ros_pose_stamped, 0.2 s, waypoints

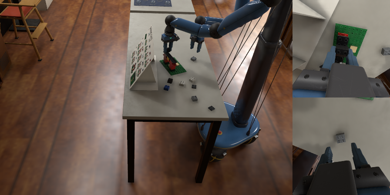R 343 -135 100, 0 0 -100, 65 -76 0, 52. L 557 -73 129, 0 0 -100, -92 -39 0, 31. Base. Camera 777 1619 1203, -4 -74 -67, -100 2 4
right_pose: {position: {x: 0.3427, y: -0.1347, z: 0.0996}, orientation: {x: -0.937, y: -0.348, z: 0.001, w: 0.001}}
right_gripper: {position: 0.0524}
left_pose: {position: {x: 0.5571, y: -0.0726, z: 0.1285}, orientation: {x: -0.833, y: 0.554, z: 0.001, w: 0.000}}
left_gripper: {position: 0.0307}
base: {forward: 0.0000, left: 0.0000, turn_left: 0.000}

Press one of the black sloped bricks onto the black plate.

right_pose: {position: {x: 0.3426, y: -0.1345, z: 0.0997}, orientation: {x: -0.937, y: -0.348, z: 0.001, w: 0.001}}
left_pose: {position: {x: 0.5579, y: -0.0734, z: 0.1202}, orientation: {x: -0.833, y: 0.553, z: 0.000, w: 0.000}}
left_gripper: {position: 0.0000}
